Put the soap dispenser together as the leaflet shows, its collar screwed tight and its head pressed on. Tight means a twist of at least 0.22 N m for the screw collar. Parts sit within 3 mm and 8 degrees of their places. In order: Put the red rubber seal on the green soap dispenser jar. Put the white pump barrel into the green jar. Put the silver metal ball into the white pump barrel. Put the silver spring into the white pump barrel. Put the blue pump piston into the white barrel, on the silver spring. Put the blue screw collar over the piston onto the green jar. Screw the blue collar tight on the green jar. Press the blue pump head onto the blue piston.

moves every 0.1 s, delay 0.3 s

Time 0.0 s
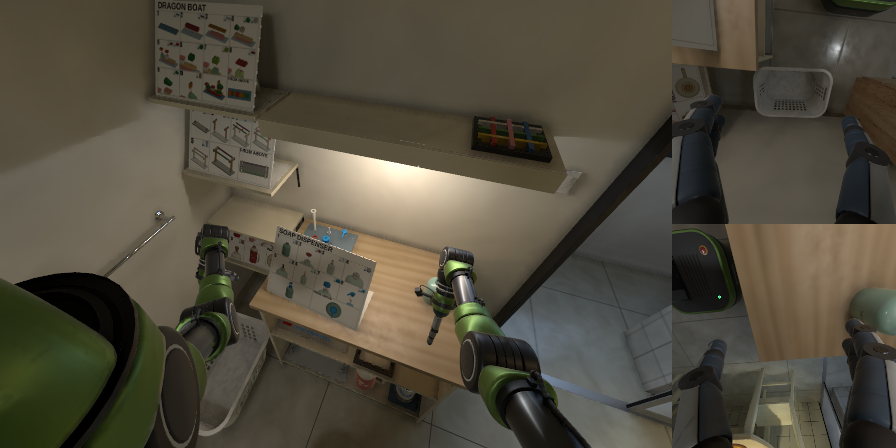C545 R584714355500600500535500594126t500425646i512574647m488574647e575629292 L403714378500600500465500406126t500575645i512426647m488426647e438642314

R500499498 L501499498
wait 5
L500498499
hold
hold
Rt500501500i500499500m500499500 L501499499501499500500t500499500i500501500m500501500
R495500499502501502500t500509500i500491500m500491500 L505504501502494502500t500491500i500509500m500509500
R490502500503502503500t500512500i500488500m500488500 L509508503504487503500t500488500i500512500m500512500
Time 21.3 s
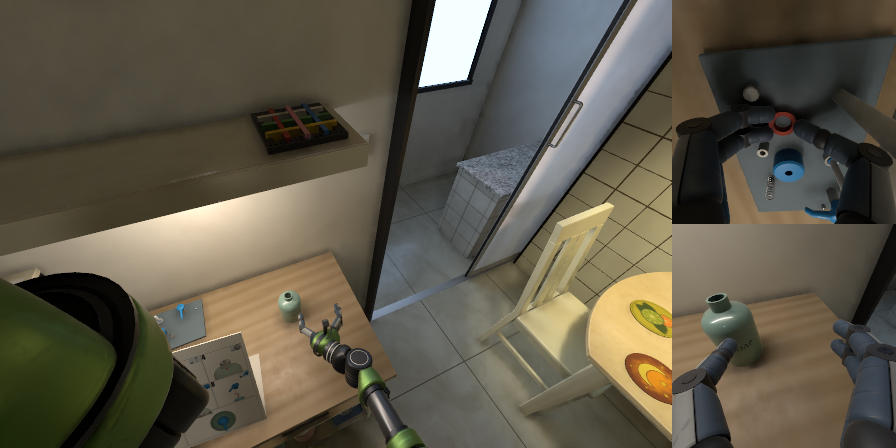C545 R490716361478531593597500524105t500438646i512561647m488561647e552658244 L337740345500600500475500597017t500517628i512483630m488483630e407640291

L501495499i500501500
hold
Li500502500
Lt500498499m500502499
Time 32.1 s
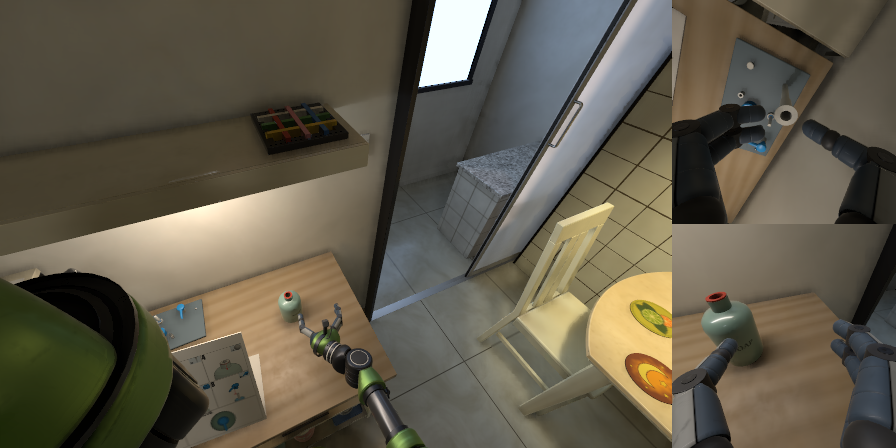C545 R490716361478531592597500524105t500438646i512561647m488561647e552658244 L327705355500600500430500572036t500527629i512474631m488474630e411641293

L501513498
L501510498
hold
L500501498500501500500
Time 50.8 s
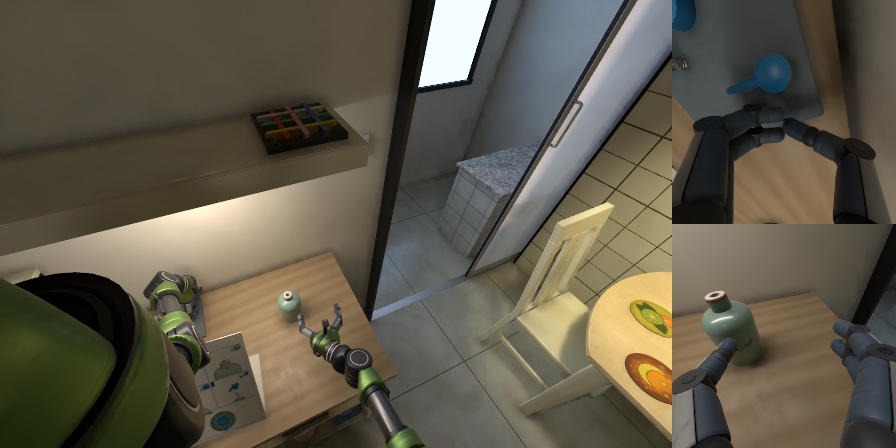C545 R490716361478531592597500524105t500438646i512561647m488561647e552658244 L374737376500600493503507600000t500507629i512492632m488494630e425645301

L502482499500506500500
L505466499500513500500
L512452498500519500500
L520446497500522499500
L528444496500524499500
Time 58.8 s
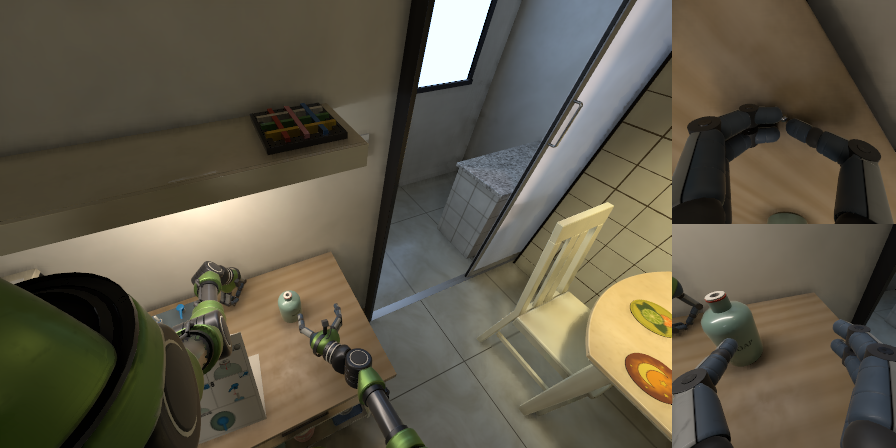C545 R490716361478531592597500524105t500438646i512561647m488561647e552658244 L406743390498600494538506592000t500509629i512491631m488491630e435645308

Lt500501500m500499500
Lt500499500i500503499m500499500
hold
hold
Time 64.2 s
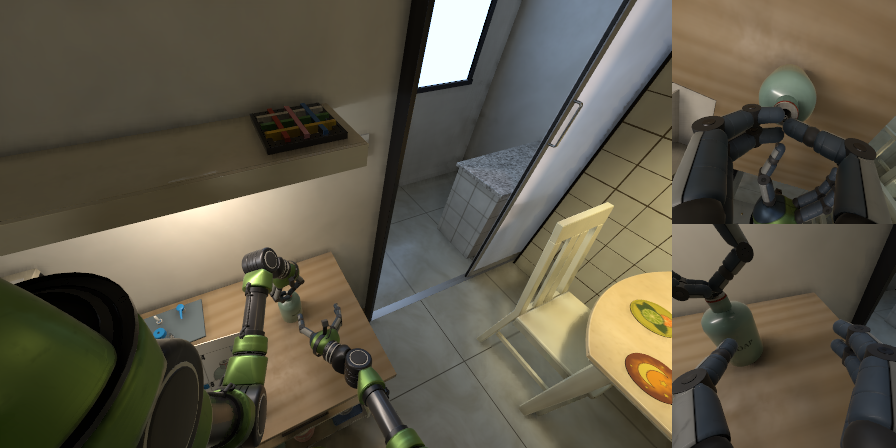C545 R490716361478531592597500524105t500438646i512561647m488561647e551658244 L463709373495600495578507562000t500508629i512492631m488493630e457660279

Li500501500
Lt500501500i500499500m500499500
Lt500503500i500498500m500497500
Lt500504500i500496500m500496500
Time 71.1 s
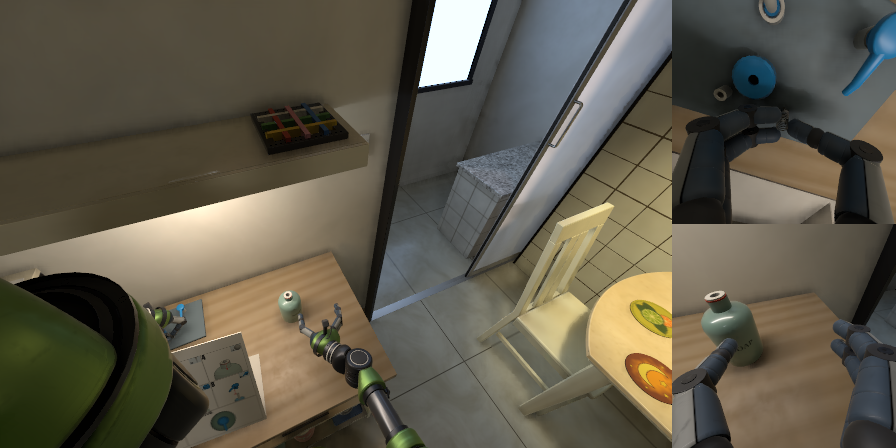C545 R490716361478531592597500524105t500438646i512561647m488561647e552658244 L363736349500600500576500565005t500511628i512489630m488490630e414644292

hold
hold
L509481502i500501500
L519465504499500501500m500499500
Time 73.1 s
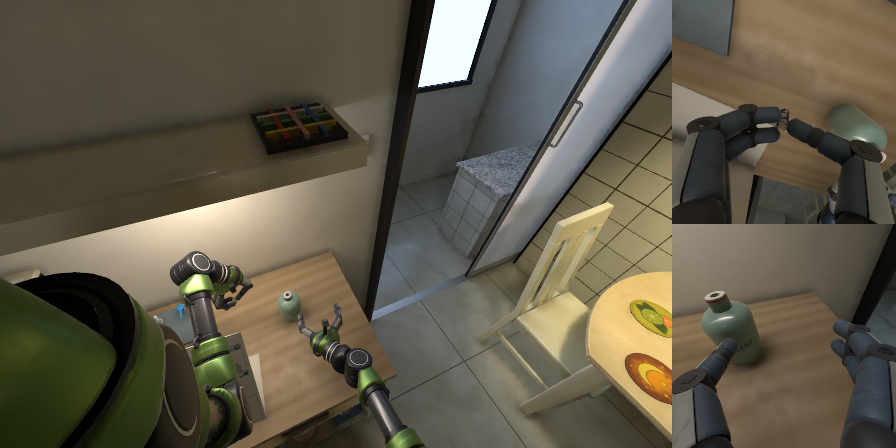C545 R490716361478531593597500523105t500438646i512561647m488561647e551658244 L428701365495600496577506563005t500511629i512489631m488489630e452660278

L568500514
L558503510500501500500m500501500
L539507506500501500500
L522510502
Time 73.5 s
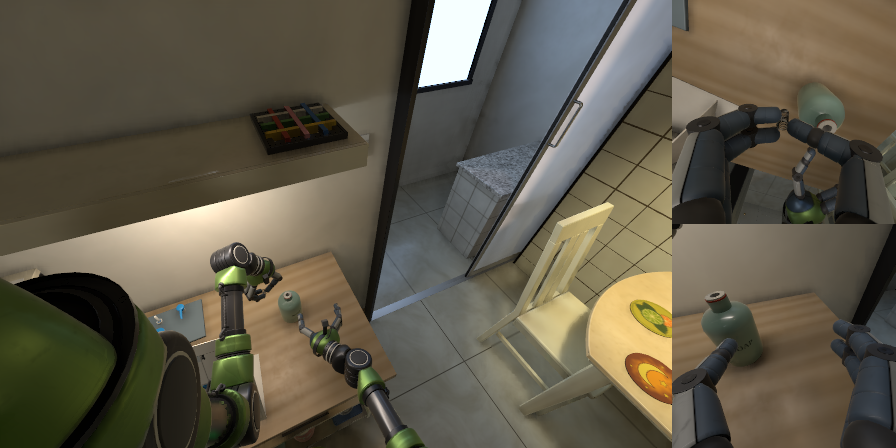C545 R490716361478531593597500523105t500438646i512561647m488561647e551658244 L451700371494600496577508563005t500511629i512489630m488489630e456660279

L509509500
L503507499
L501505498
L500503499
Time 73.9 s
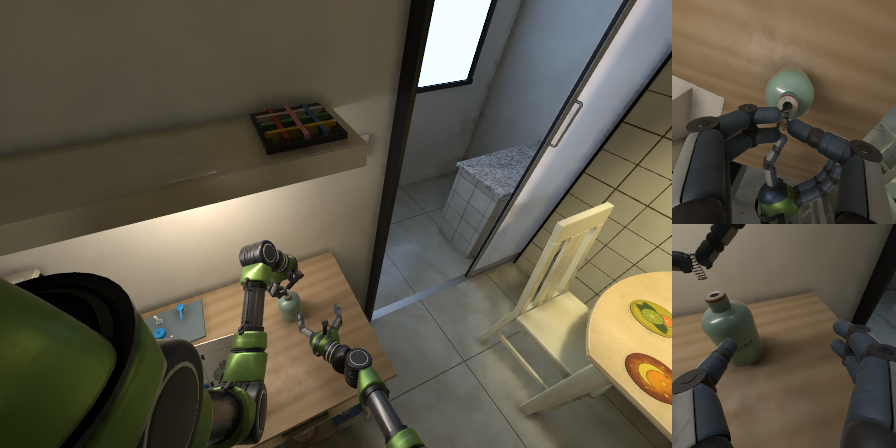C545 R490716361478531593597500523105t500438646i512561647m488561647e551658244 L463702374493600495578508562005t500511629i512489630m488490630e457659280

Lm500499501
L500500499
hold
Lt500500501
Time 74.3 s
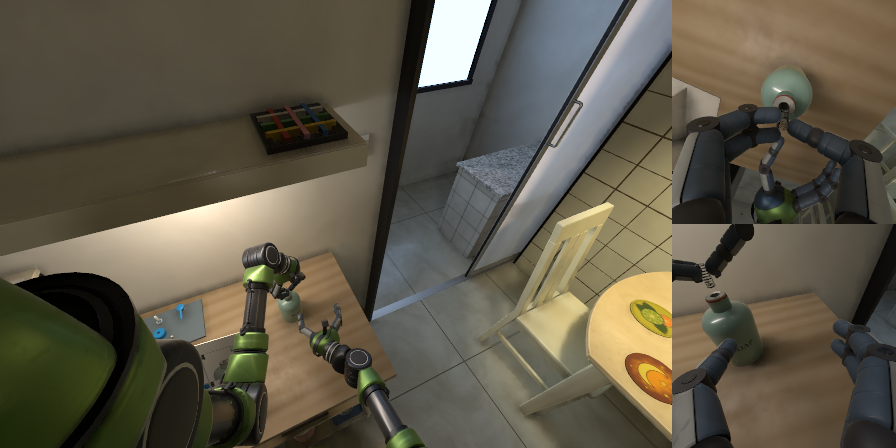C545 R490716361478531593597500524105t500438646i512561647m488561647e551658244 L464704374493600495578508562005t500511629i512489630m488490630e457659280

hold
hold
L500501498501500500500
L499503498502500499500i500500501
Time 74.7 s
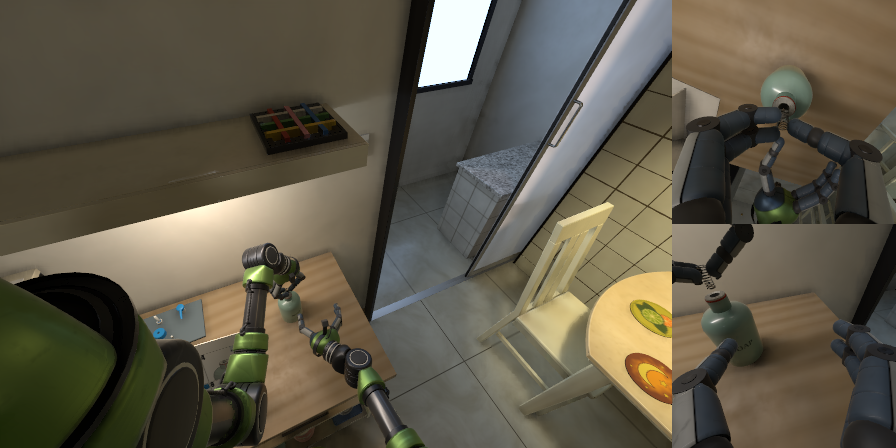C545 R490716361478531592597500524105t500438646i512561647m488561647e551658244 L463704374493600496578508562005t500512629i512489630m488489631e457659279

L498504499
L499504499
L500503499501500500500i500500499
L501503499i500501499
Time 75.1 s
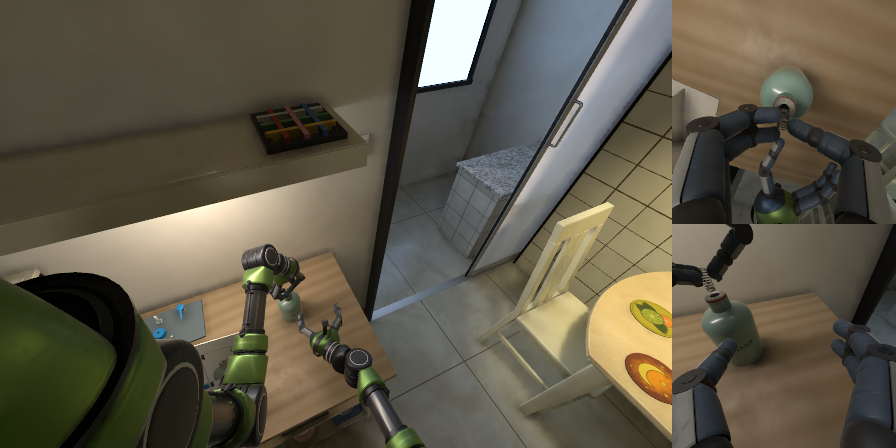C545 R490716361478531592597500524105t500438646i512561647m488561647e551658244 L463705374494600497578507562006t500512630i512488631m488489631e457660278

L501503499
L500504499
L500506498
L500507498
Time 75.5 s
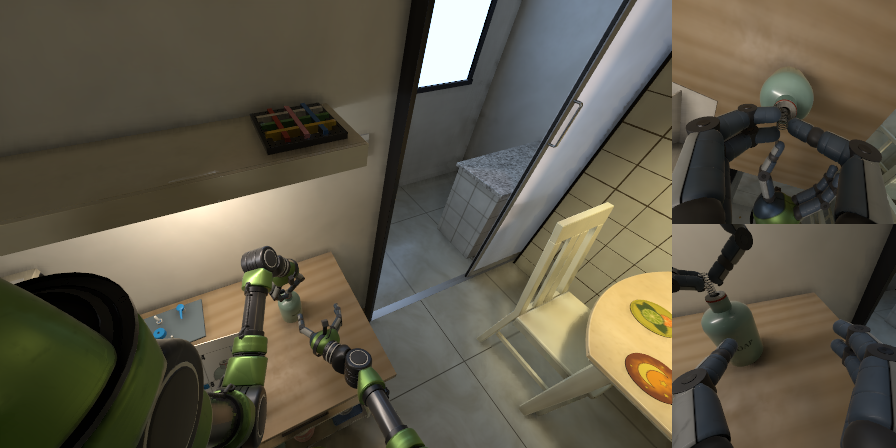C545 R490716361478531592597500524105t500438646i512561647m488561647e551658244 L463706374494600497578506562006t500512630i512488631m488489631e457660278

L501506498
hold
hold
Lt500501500i500499500m500499500
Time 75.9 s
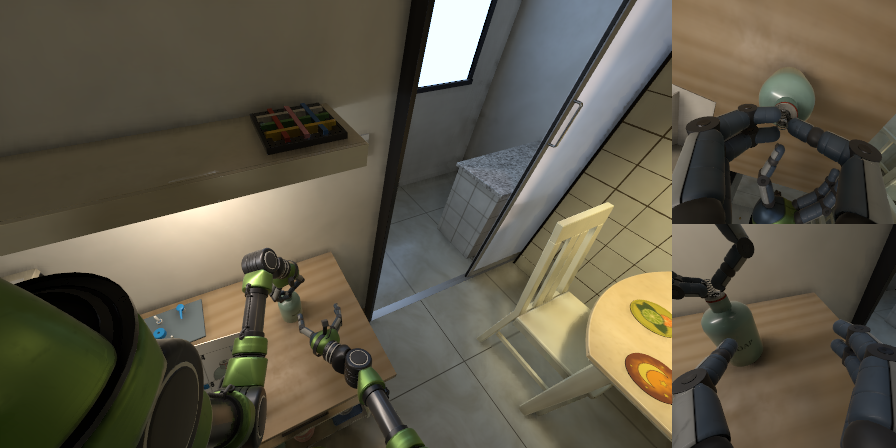C545 R490716361478531592597500524105t500438646i512561647m488561647e551658244 L463708374494600497578506562006t500512630i512489631m488489631e457660278

Lt500503500i500497500m500497500
Lt500504500i500496500m500496500
Lt500506500i500494500m500494500
Lt500505500m500495500
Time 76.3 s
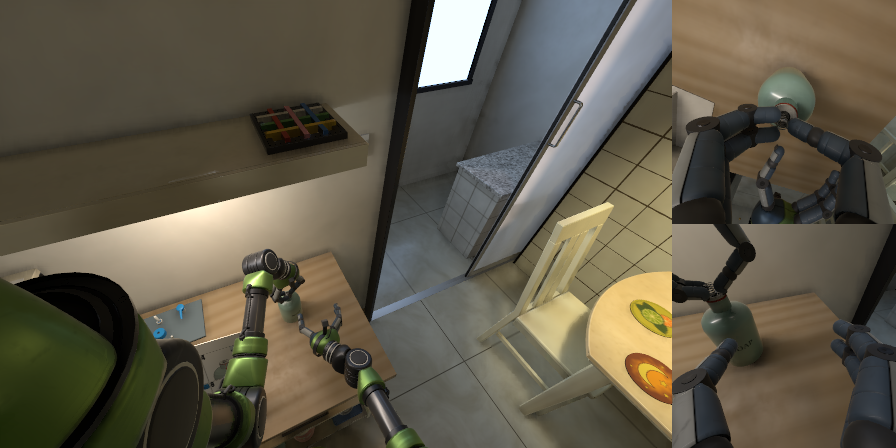C545 R490716361478531592597500524105t500438646i512561647m488561647e551658244 L463709374494600498578506562008t500513630i512488631m488488631e457660278

hold
hold
L486491498500496500500t500499500i500501500m500501500
L470483497500491500500m500501500
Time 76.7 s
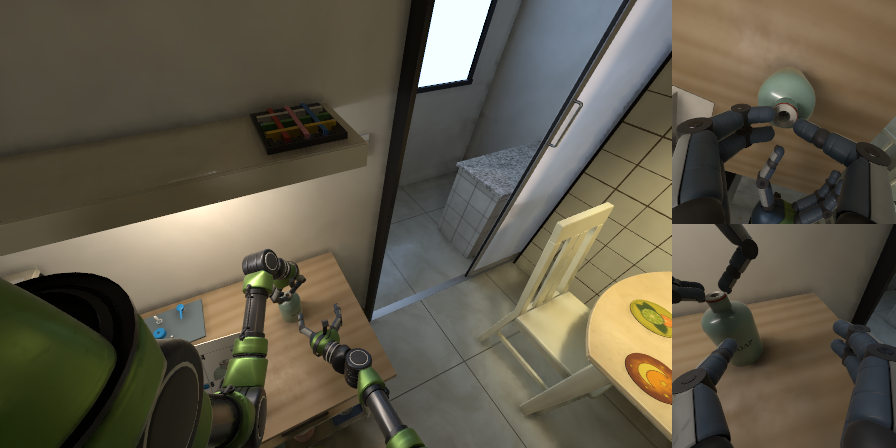C545 R490716361478531592597500524105t500438646i512561647m488561647e551658244 L463709374494600497578506562018t500518630i512482631m488483631e457660278

L451481496501486499500
L438485494501483499500
L431491493501481499500
L428496493500480500500
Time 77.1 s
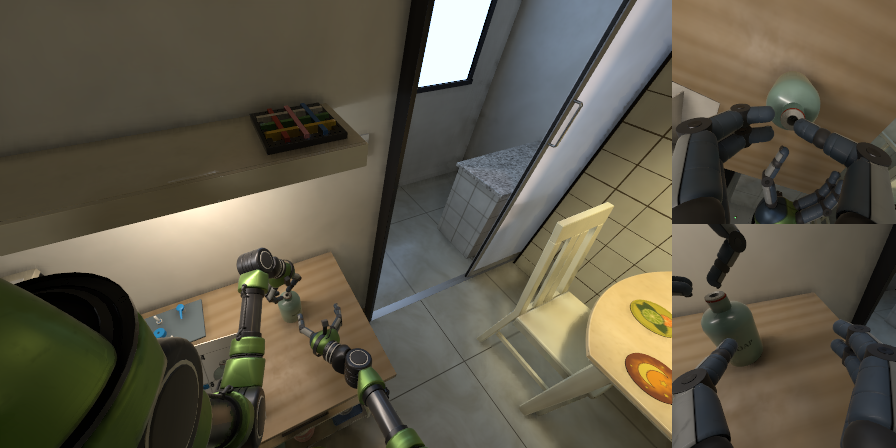C545 R490716361478531592597500524105t500438646i512561647m488561647e551658244 L458706373494600497575506566018t500518630i512483631m488483631e457660277

L426499493500479500500
L425500492501479500500
L425502491501480500500
L425504491501480500500
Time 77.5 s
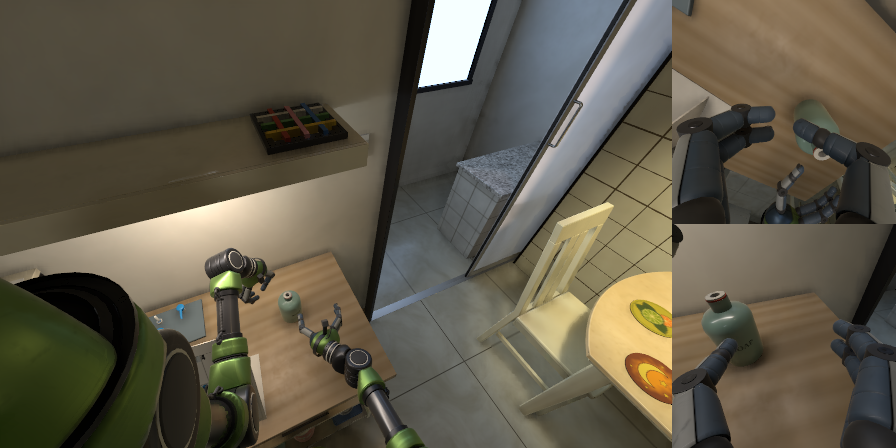C545 R490716361478531592597500524105t500438646i512561647m488561647e552658244 L437704372497600497560504580017t500518630i512483631m488483630e454660277

L425507491501480500500
L425510492501480500500
L425512494501480500500
L426514496501480501500
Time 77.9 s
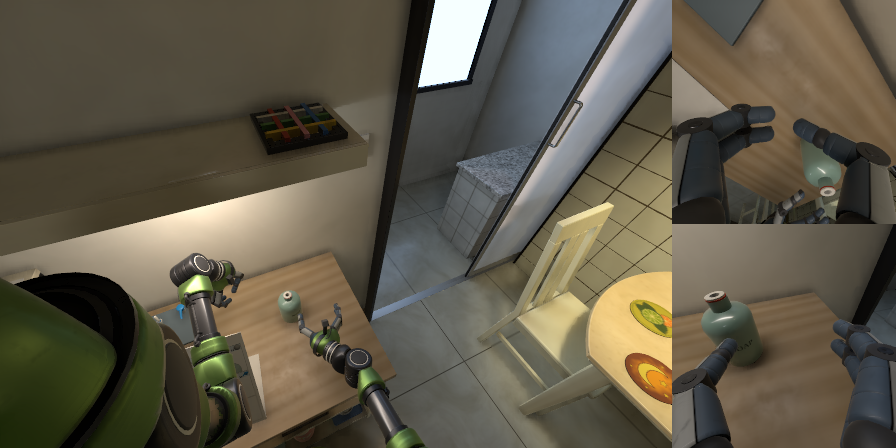C545 R490716361478531592597500524105t500438646i512561647m488561647e552658244 L411705369499600497538503592017t500518630i512483631m488483630e448659280

L426516495501480501500
L426517494501480501500
L426518494501480500500
L426518494501480500500
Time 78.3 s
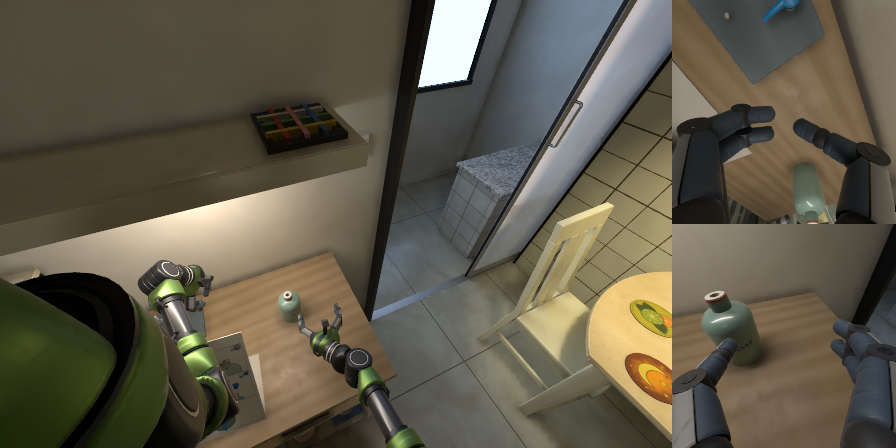C545 R490716361478531592597500524105t500438646i512561647m488561647e552658244 L387710368500600498518502598017t500518630i512483631m488483630e439656284

L428520493501480501500
L432521492501480501500
L440521492501482501500
L450519493501485501500
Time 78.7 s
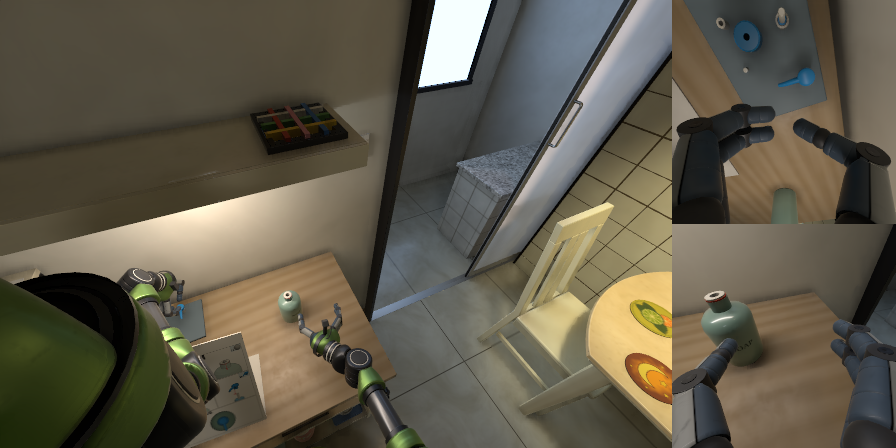C545 R490716361478531592597500524105t500438646i512561647m488561647e552658244 L367715366501600499499501600017t500518630i512483631m488483630e431653289

L467516495501490501500
L482513497501494501500
L494510498
L499507499
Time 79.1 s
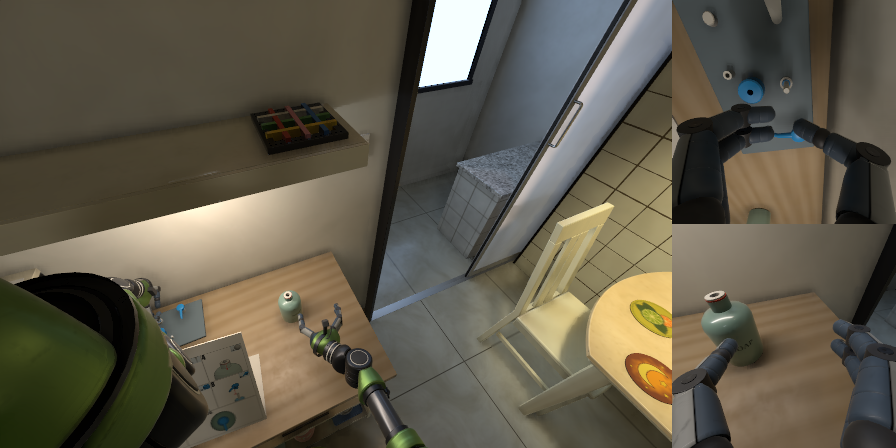C545 R490716361478531592597500524105t500438646i512561647m488561647e552658244 L347723364501600499479501598017t500518630i512483631m488483630e416644295

L501505499
hold
hold
hold
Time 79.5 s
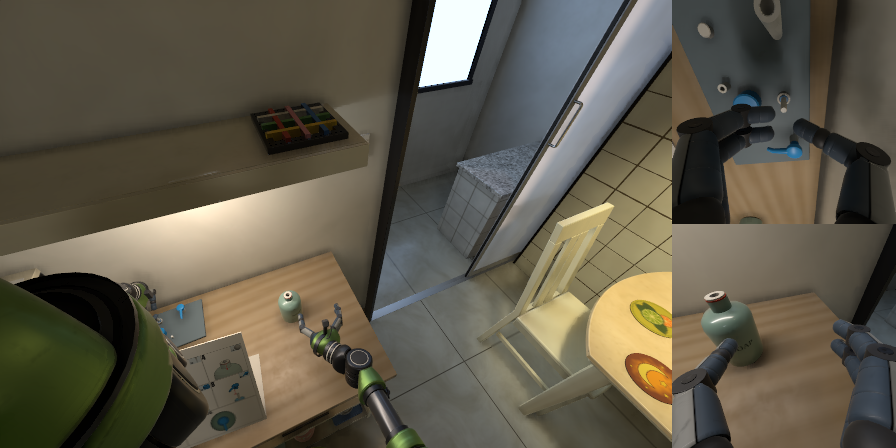C545 R490716361478531592597500524105t500438646i512561647m488561647e552658244 L345726364500600500476500597017t500518630i512483631m488483630e414643296

hold
L501507498
L501515497
L500520498
L500519499
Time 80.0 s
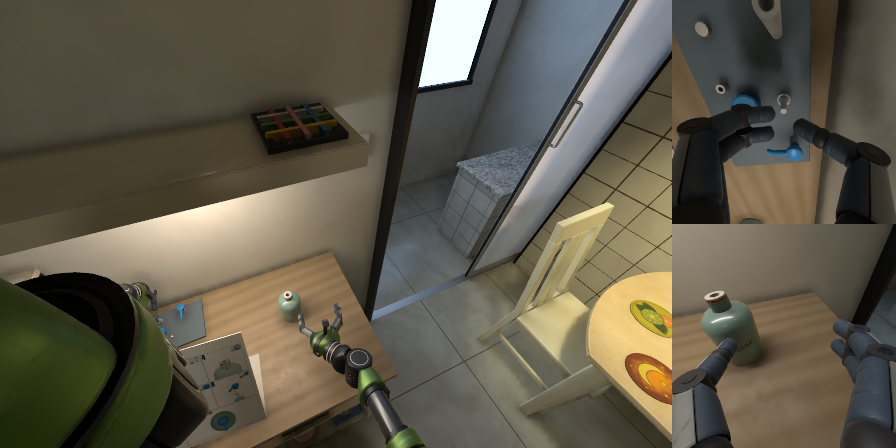C545 R490716361478531592597500524105t500438646i512561647m488561647e552658244 L346727364500600500476500597017t500518630i512483631m488483630e414643296

L500514499
L501509499
hold
L502501499500501500500
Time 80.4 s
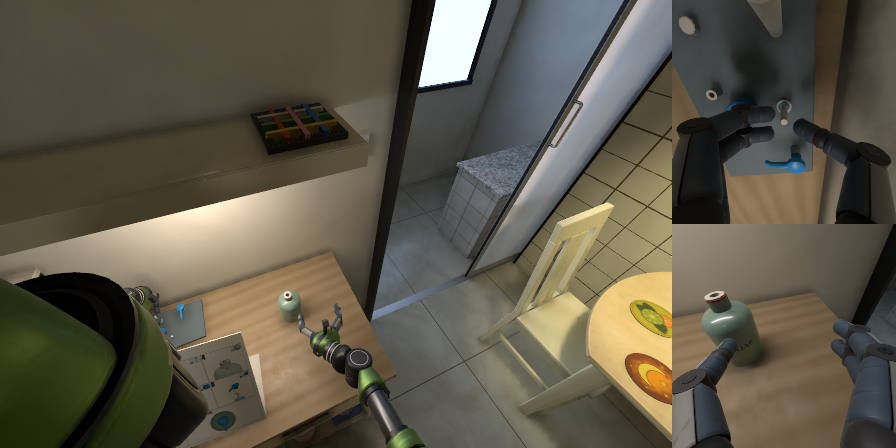C545 R490716361478531592597500524105t500438646i512561647m488561647e552658244 L345733364500600500476500597017t500518630i512483631m488483630e411639298

hold
hold
hold
Lt500496500i500504500m500504500
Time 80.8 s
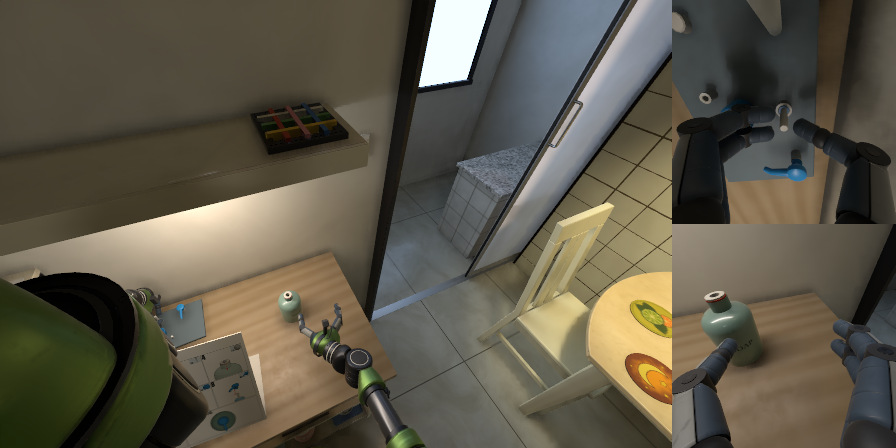C545 R490716361478531592597500524105t500438646i512561647m488561647e552658244 L345735364500600500477500597017t500518630i512483631m488483630e410638299

Lt500495500i500505500m500505500
Lt500495500i500505500m500505500
Lt500499500i500501500m500501500
Lt500497498i500502499m500502499
Lt500498500i500503500m500502500
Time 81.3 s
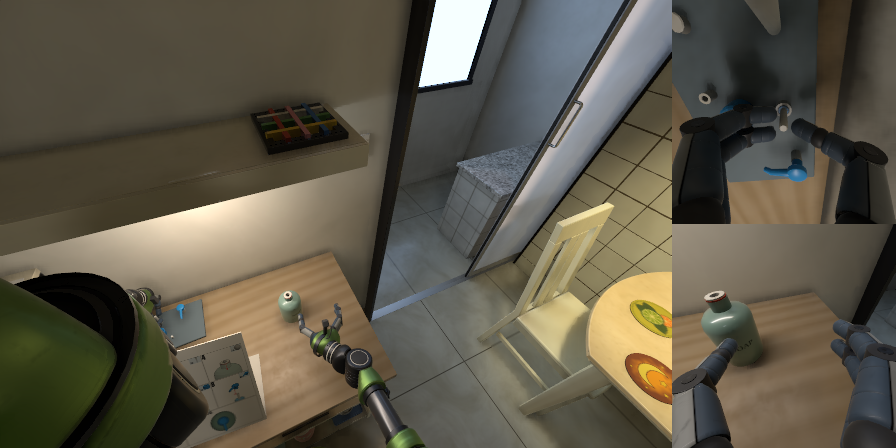C545 R490716361478531592597500524105t500438646i512561647m488561647e552658244 L346735364500600500477500597012t500515630i512486631m488486631e410638299

Lt500497499i500502499m500502499
Lt500496498i500503499m500503499
L501497498t500501500i500500501m500499500
L501494498t500499500i500501500m500501500
L501489498t500498499i500503498m500502499
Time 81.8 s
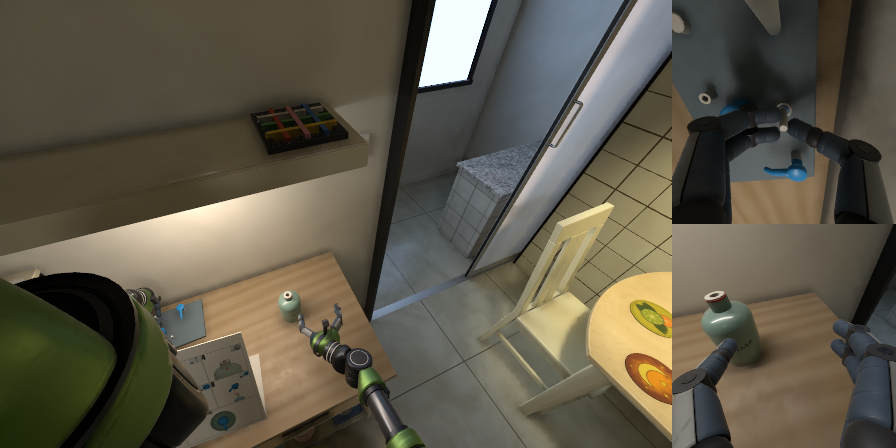C545 R490716361478531592597500524105t500438646i512561647m488561647e552658244 L345735364500600500477500597004t500511629i512490630m488490630e410638299

L501485498t500498500i500502499m500501500
L502482498t500499500
L501485499
L501490499
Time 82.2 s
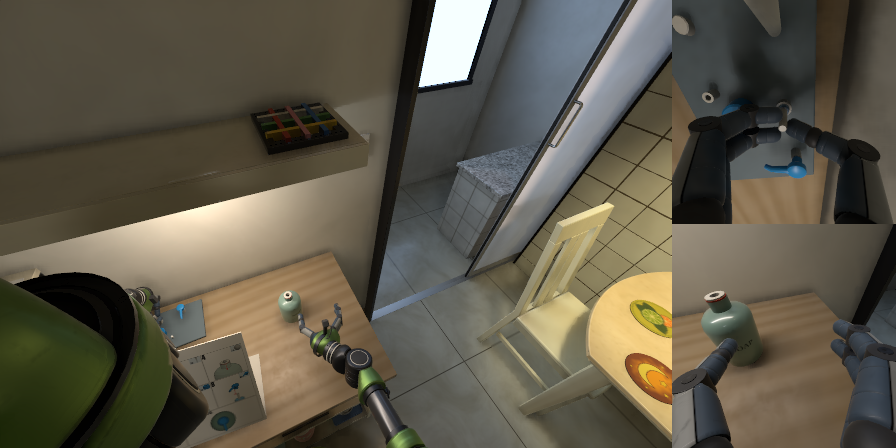C545 R490716361478531592597500524105t500438646i512561647m488561647e552658244 L346732364500600500477500597001t500509628i512490630m488491629e412640298

hold
hold
hold
hold
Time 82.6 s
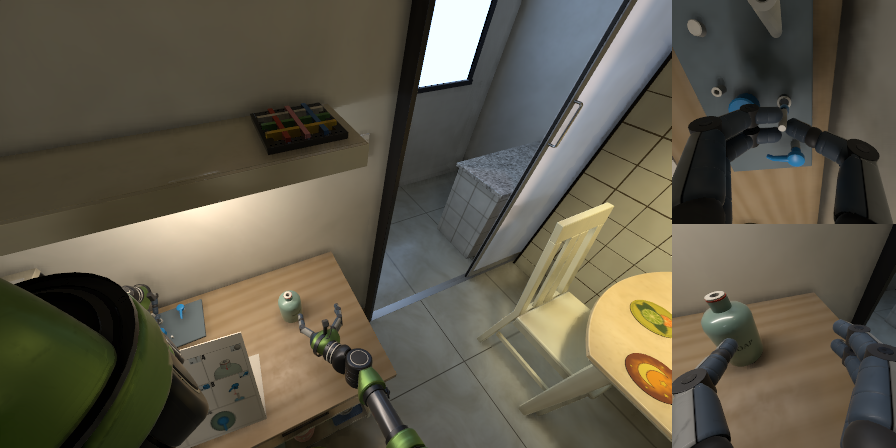C545 R490716361478531593597500524105t500438646i512561647m488561647e552658244 L346729364500600500477500597002t500509629i512490630m488491630e413642297

Li500501500
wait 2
Lt500500501
Lm500499501
L507493499500503500500
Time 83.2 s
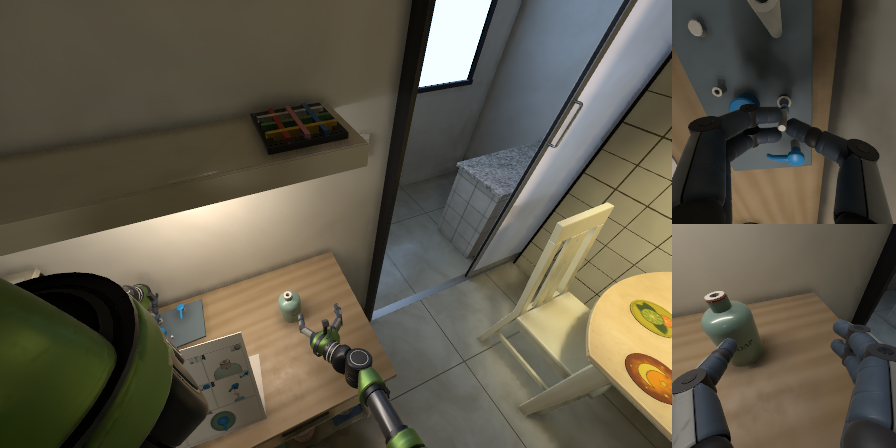C545 R490716361478531593597500524105t500438646i512561647m488561647e552658244 L346729364500600500477500597002t500509629i512490631m488491630e413642297

L521480500500508500500
L537467501500515500500t500500499
L551458501500520500500
L559456501499523500500
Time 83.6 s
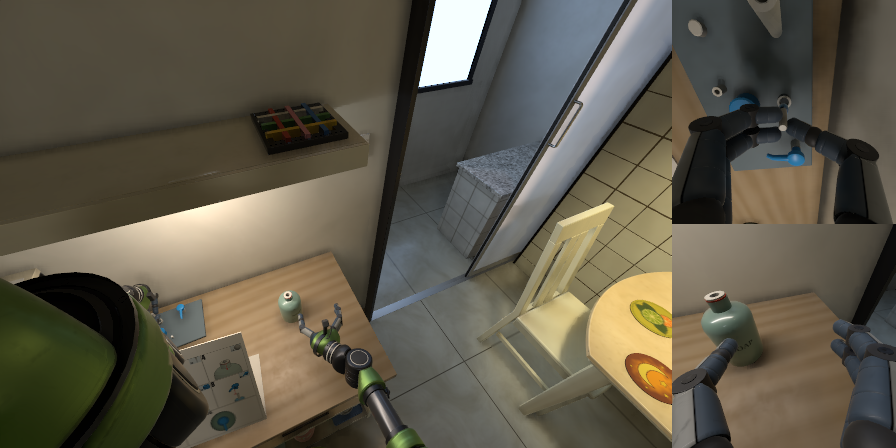C545 R490716361478531592597500524105t500438646i512561647m488561647e552658244 L346728364500600500479500598003t500510630i512490631m488490630e415643295

L564459502499524500500
L567463503499525500500
L569467504499525500500
L571471504499525500500
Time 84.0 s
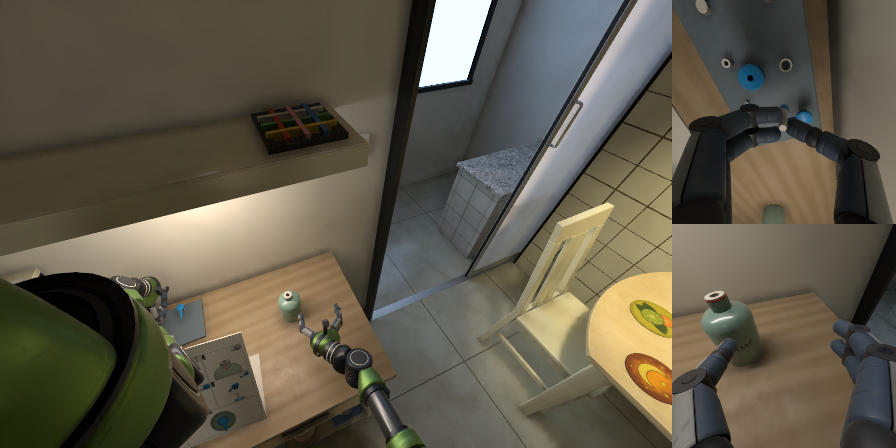C545 R490716361478531593597500523105t500438646i512561647m488561647e552658244 L359718365500600500496500600003t500510629i512490631m488490630e425650291

L573474503498525500500
L575478503498525500500
L576481503499525500500
L577484503499525499500
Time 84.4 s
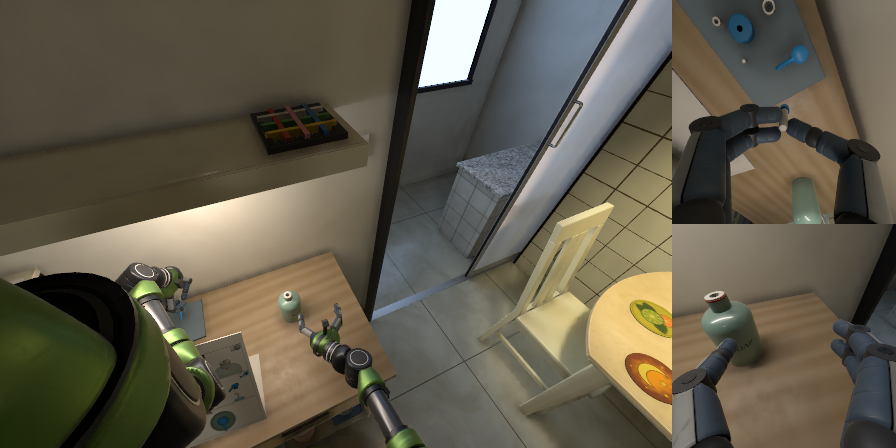C545 R490716361478531593597500523105t500438646i512561647m488561647e552658244 L379707367498600499522501598003t500510629i512490631m488490630e435655286

L578486505499525499500
L578489505499525499500
L579492505499526500500
L579495505499526500500
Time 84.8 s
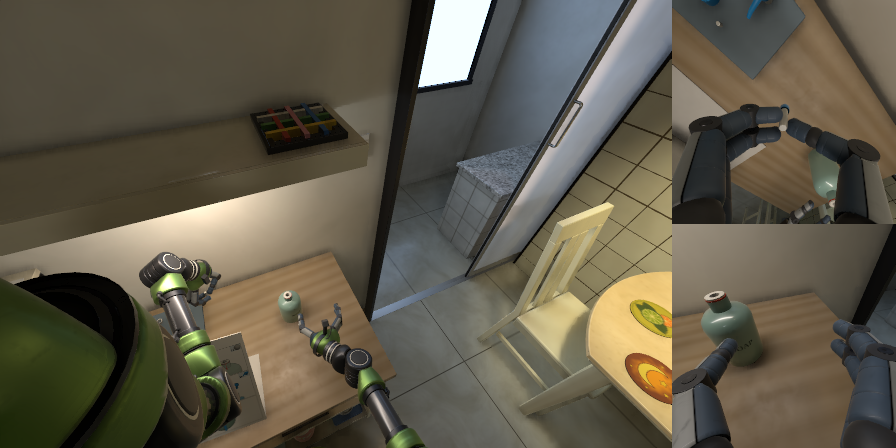C545 R490716361478531593597500523105t500438646i512561647m488561647e552658244 L405700368497600498550503587003t500510629i512490631m488490630e445658282

L579496505500526500500
L579498505500525500500
L578499504500525500500
L573501503500524500500
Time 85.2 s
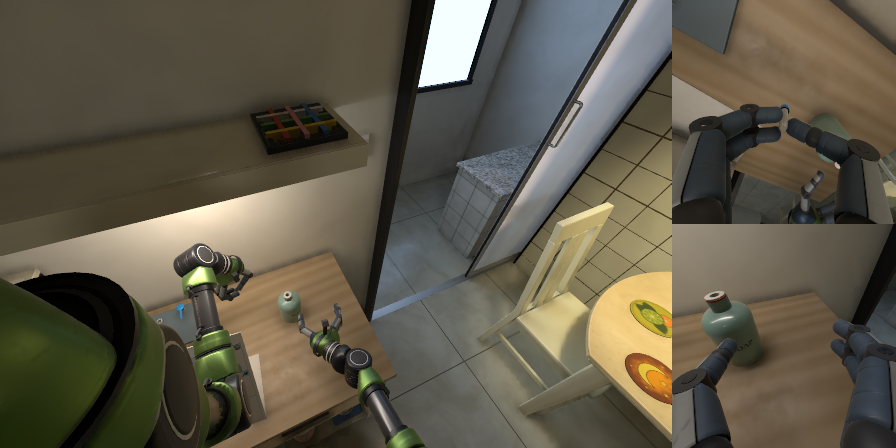C545 R490716361478531593597500523105t500438646i512561647m488561647e552658244 L429698371496600498572504570003t500510629i512490631m488490630e451659281

L564502502500522500500
L550504501500517500500
L531506499500511500500
L516508498
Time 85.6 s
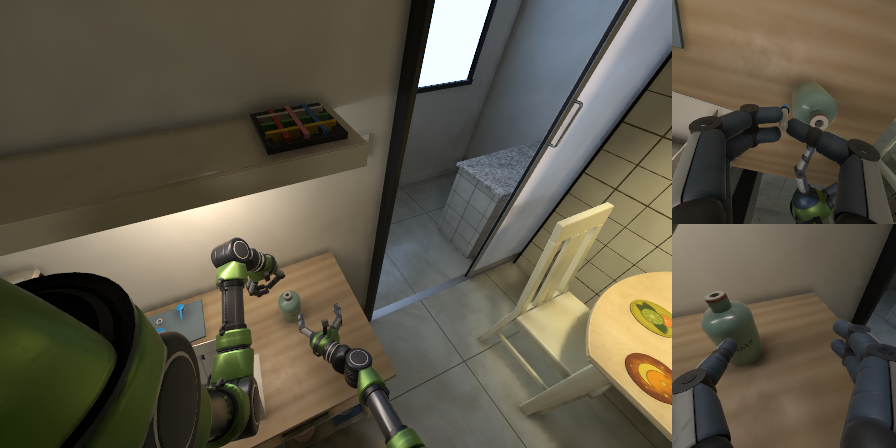C545 R490716361478531593597500523105t500438646i512561647m488561647e551658244 L450698373495600499586505551003t500510629i512490631m488490630e454659281

L506507498500502499500
L502505498
L501503499
hold
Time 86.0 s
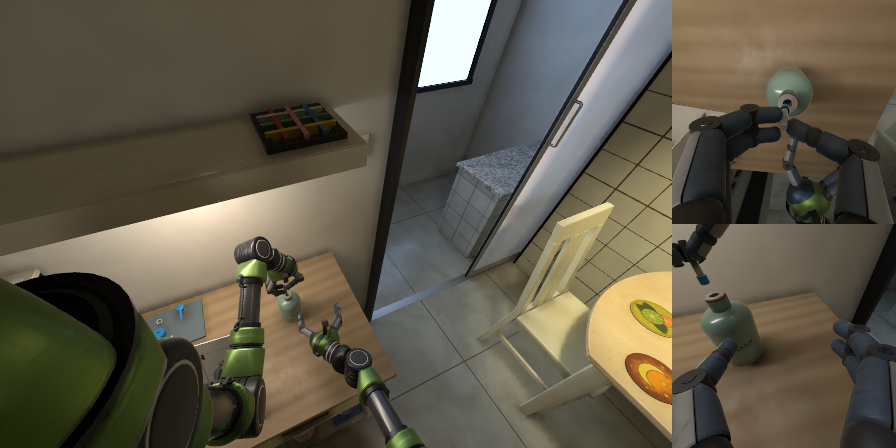C545 R490716361478531592597500523105t500438646i512561647m488561647e551658244 L462700373494600499593506537003t500510629i512490631m488490630e456659282

hold
hold
hold
L500501499
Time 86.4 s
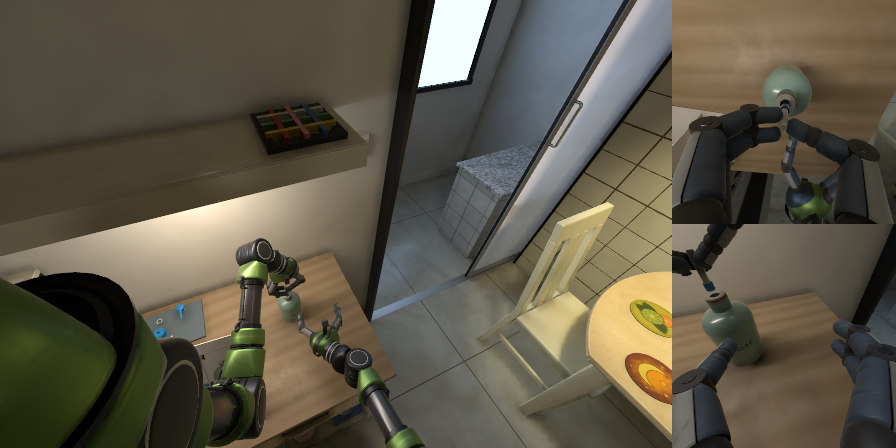C545 R490716361478531593597500524105t500438646i512561647m488561647e551658244 L463702373495600499593505537003t500510629i512490631m488490630e456659282

L500502500501500500500
L500503500
L500503500
L500503499
hold
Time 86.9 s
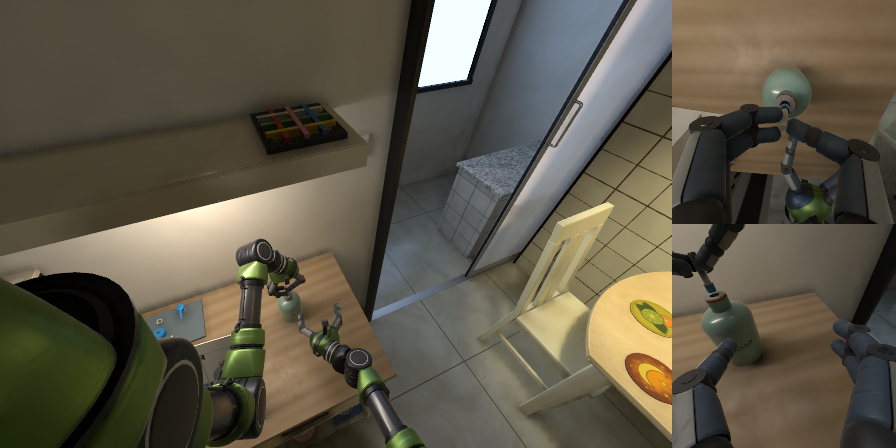C545 R490716361478531592597500524105t500438646i512561647m488561647e551658244 L463702373495600500593505537003t500510629i512490631m488490630e456659282

L501502499
L501503499
L501504498
L500505498
